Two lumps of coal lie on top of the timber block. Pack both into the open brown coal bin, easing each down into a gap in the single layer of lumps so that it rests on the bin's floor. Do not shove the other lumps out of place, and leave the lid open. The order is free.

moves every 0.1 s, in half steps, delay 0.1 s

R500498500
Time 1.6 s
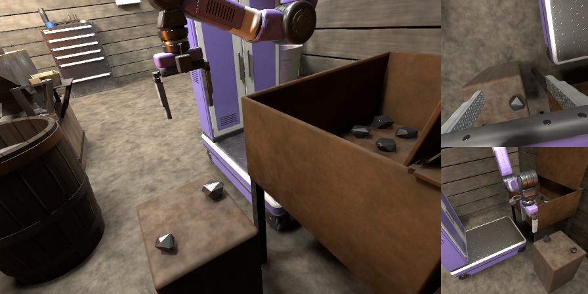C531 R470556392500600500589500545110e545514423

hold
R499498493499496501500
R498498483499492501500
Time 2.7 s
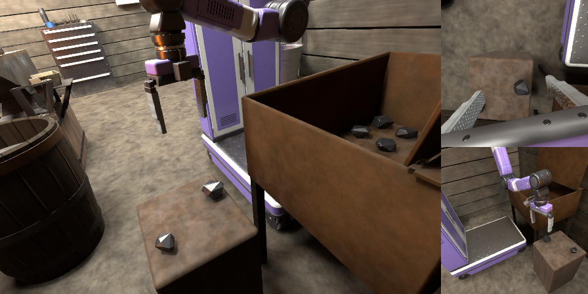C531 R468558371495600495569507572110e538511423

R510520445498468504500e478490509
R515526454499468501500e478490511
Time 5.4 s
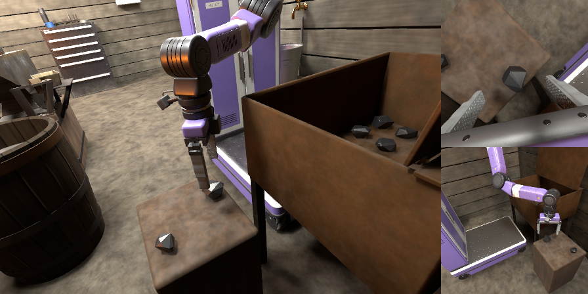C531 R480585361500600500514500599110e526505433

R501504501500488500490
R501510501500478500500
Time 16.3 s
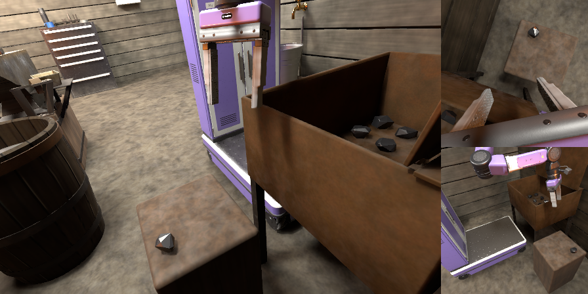C531 R497539346488597480416500554079e494472445

R419552457490530509500
R420556458491530511500
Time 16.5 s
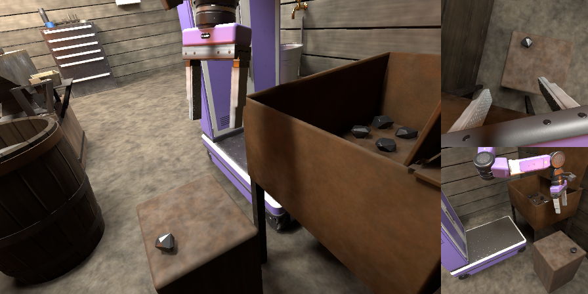C531 R486546340482596478424501565082e496475440

R422558460491528511500
R424558463492526509500
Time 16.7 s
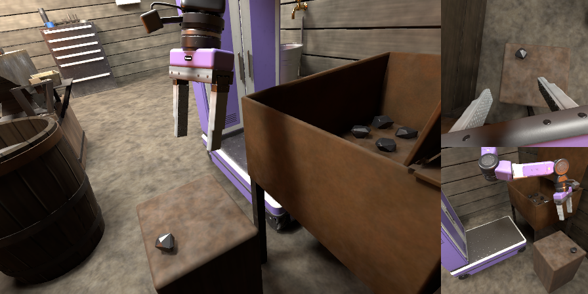C531 R476553335476595478432500573082e498478435

R428556465494526508500
R441550470495522507500
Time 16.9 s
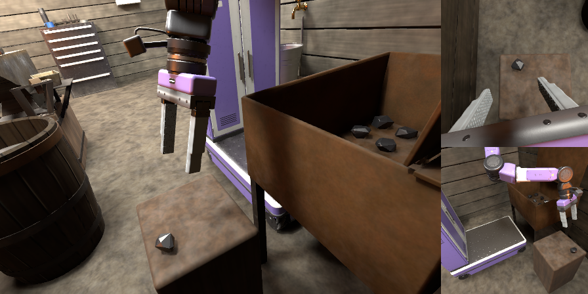C531 R468560331472594479440500580082e500479429

R457536479498516504504
R477520489500510503500
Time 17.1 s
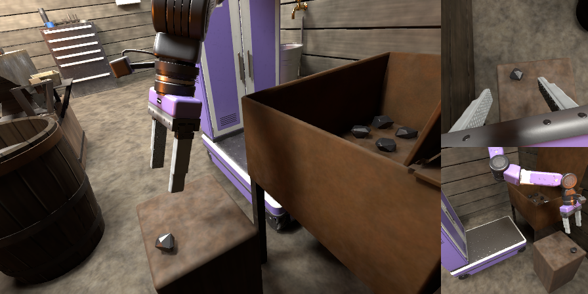C531 R463564329469593480446500584082e502480423

R493506495
R500500500
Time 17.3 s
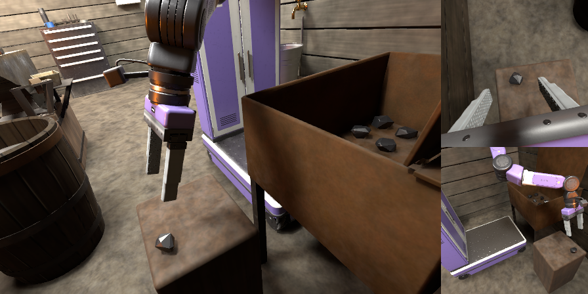C531 R462565328469593481447500585086e502480422

R503498500499500501497
hold
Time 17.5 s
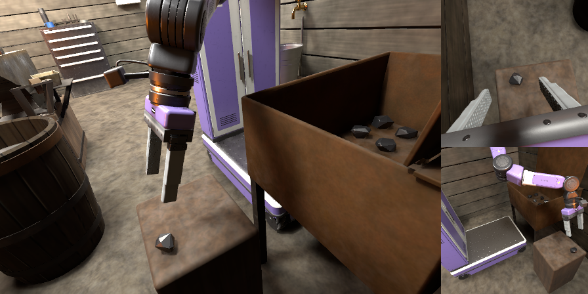C531 R462565328468593481447500585086e502480422

hold
hold
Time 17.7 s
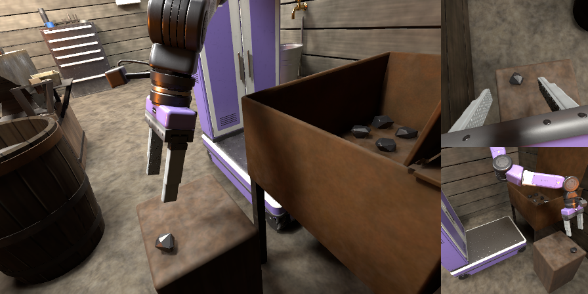C531 R462565328468593480447500585083e502480422

hold
hold
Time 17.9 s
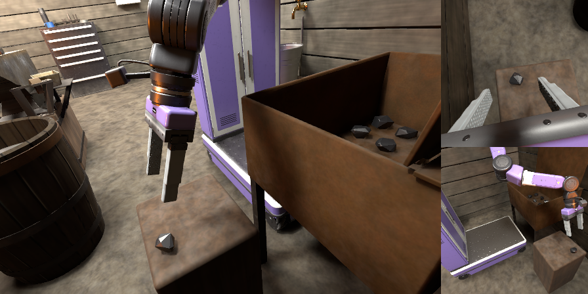C531 R462565328468593480447500585083e502480422

R500502500
R500514500e500518500
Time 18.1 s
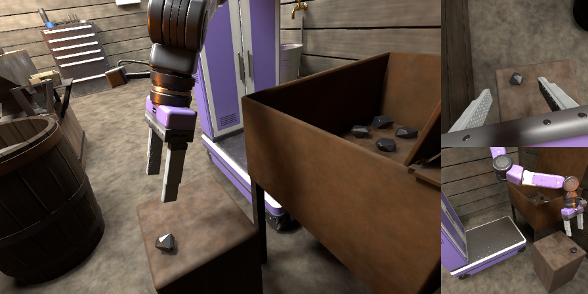C531 R462565328468593480447500585083e502480422

R501530501e499536501
R501542501e501546501
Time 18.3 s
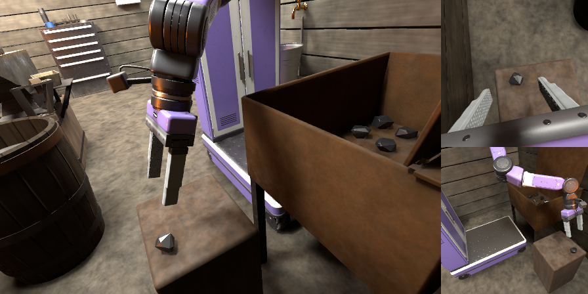C531 R462568328468593480447500585083e503482422

R500548500e503544497
R500546500e503544497
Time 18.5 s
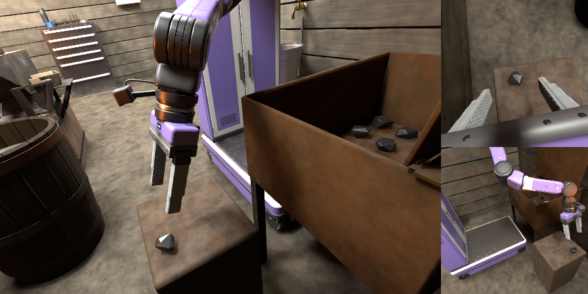C531 R462575328468593480447500585083e503490422

R500540500e501542499
R501536501e500540500
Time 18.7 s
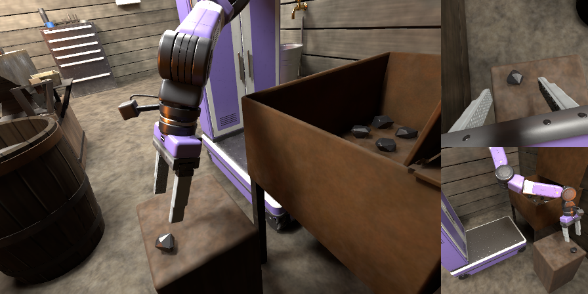C531 R462580328468593480447500585083e503494421

R501530501e499536501
R500518500e496530504
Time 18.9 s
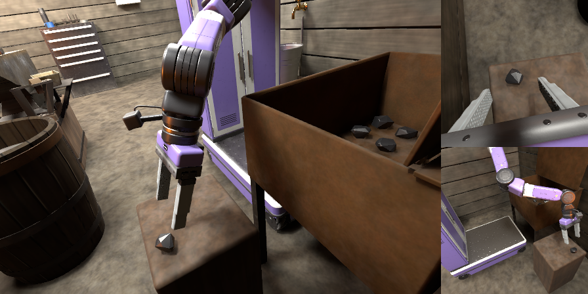C531 R462584328468593480447500585083e503499422

R500504500
hold
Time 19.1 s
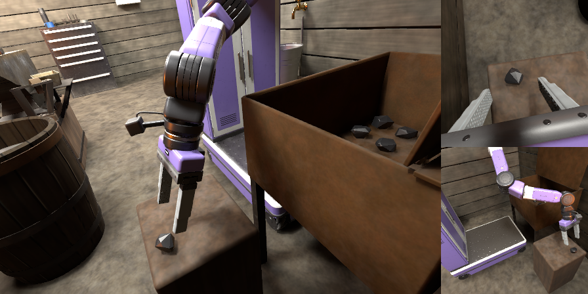C531 R462585328468593480447500585083e502501422

hold
hold
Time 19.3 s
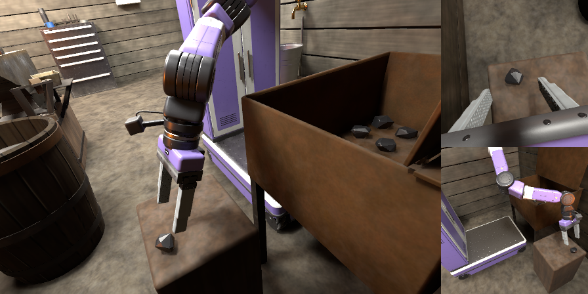C531 R462585328468593480447500585083e502500422

hold
R499502501500492500503
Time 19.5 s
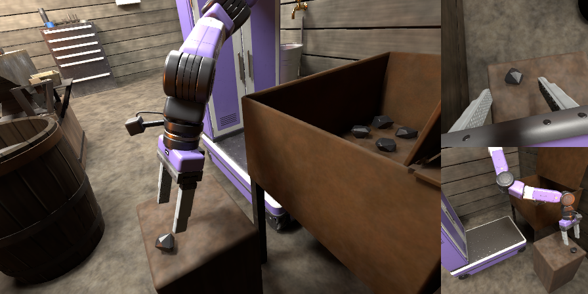C531 R462585328468593480447500585083e503500422

R496508498500486500494
R493514498500478500500
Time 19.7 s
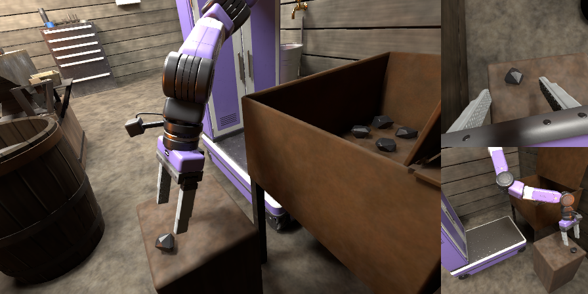C531 R461586328469593479443500582086e502500422

R493518498500472500486
R489518499500468500500
